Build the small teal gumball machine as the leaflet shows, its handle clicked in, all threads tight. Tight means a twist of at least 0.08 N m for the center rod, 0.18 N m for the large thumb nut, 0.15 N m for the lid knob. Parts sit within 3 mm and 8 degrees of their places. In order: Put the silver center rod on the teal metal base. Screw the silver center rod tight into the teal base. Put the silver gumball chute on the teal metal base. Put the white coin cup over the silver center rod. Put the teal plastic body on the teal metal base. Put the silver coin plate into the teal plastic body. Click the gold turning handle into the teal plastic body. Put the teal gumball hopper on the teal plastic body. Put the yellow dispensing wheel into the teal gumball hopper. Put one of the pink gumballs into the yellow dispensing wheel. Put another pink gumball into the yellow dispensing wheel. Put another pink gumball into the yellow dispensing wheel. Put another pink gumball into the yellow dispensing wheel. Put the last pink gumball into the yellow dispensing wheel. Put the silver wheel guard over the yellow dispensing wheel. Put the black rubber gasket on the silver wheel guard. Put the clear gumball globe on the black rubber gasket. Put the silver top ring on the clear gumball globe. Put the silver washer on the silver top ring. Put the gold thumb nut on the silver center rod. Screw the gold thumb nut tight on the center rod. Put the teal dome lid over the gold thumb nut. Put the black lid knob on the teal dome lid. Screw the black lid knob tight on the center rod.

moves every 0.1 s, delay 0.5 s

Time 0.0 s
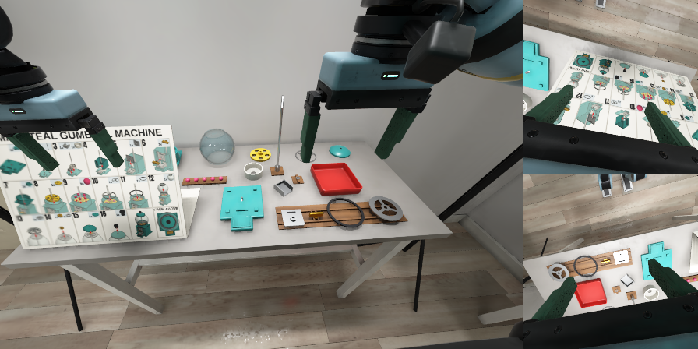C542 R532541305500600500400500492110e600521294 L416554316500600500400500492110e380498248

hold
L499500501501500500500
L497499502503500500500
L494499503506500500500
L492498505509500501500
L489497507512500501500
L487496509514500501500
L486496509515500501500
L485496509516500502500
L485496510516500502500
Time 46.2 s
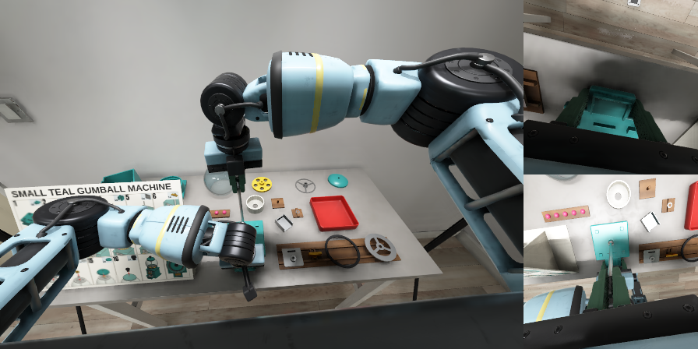C542 R487581325500600500600500498007e562520310 L488643304499599517400500494064e413575296

R500501499500549500500
R500501499500540500500
R500500499500530500500
R500500499500516500500
hold
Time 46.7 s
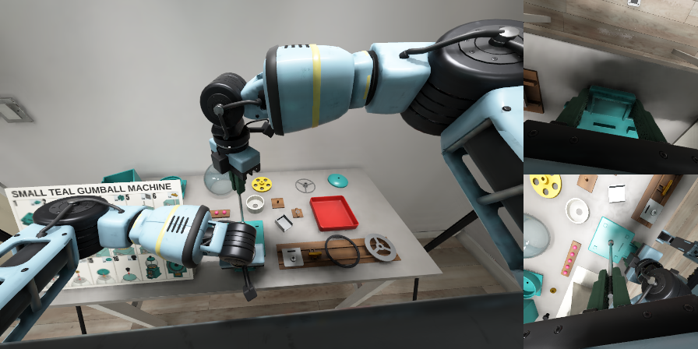C542 R487581325500600500554500416007e561514308 L488643304499599517400500494064e413575296

hold
R500500499500500500515
hold
R500500500
hold
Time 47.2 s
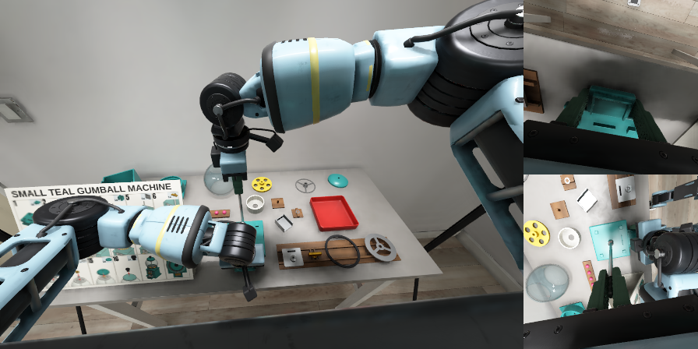C542 R487581325500600500511500401007e560511306 L488643304499599517400500494064e413575296

R500500501500496500500
R500500501500478500500
R500500500500459500500
R500500500500450500500
R500501500500448500500
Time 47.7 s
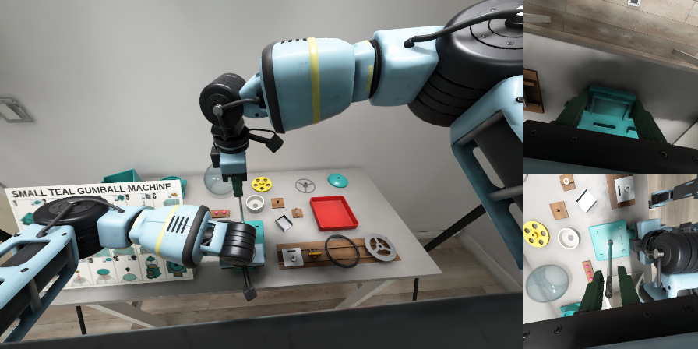C542 R487581325500600500511500401022e560511306 L488643304499599517400500494064e413575296

R500500500500449500500
R500500500500449500500
R500500500500448500500
R500501500500449499500e500507502
R500500500500449500500
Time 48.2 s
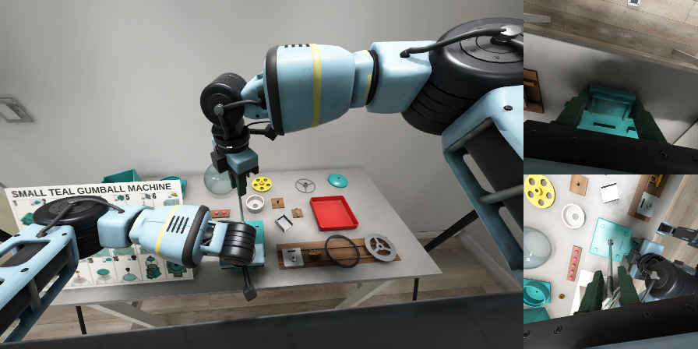C542 R487581325500600500573500432022e562516309 L488643304499599517400500494064e413575296

R500500500500448500500
R500501500500449500500
R500500500500449500500
R500500500500449500500
R500500500500449500500
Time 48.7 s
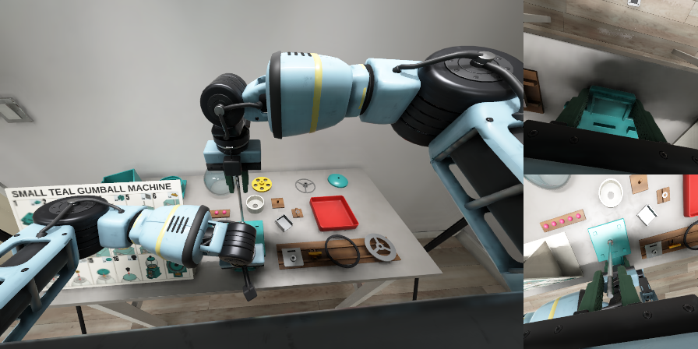C542 R487581325500600500597500522022e562522311 L488644304499599517400500494064e413575296

R500500500500449500500
R500500500500448500500
R500500500500449500500e500504501
R499500500499449500500
R499500500499449500500
